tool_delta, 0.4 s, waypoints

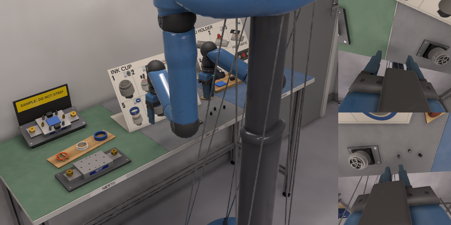R 143 851 1634, 0 100 0, 70 0 72, 24. L -86 851 1448, -1 100 0, 73 0 68, 70. Base. Camera 968, -2 50 87, 100 5 0

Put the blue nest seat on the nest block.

R500500500500500500500 L500501500500500501500 B520387478
